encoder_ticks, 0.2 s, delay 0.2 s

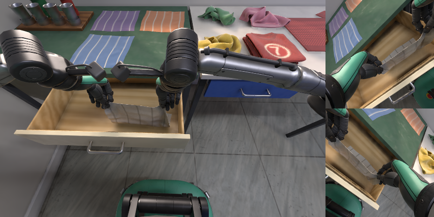R joints 89 30 -77 124 59 -96 80, 413 11 809, -27 0 -96, 95 15 -27, 0, tips 17 57 121, 21 65 126, 4 42 123, -12 50 121, -28 52 110. L joints 54 71 -39 138 65 -86 51, 412 201 808, -27 0 -96, -95 13 27, 0, tips 18 -53 123, 22 -62 126, 5 -49 126, -13 -48 121, -27 -51 109. Torso joints 134. Base. Camera 198 3 1151, 52 3 -85, 4 -100 -1
3062,2388,1168,3455,2718,955,2958,0,17,57,121,21,65,126,4,42,123,-12,50,121,-28,52,110,2666,2857,1603,3620,2789,1065,2634,0,18,-53,123,22,-62,126,5,-49,126,-13,-48,121,-27,-51,109,134,0,0,2048

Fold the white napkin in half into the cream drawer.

3018,2396,1132,3486,2682,968,2990,0,18,70,115,20,51,122,5,42,122,-13,49,121,-28,52,110,2604,2903,1584,3658,2762,1117,2660,0,17,-70,114,20,-50,122,5,-41,122,-13,-48,121,-27,-51,109,134,0,0,2048
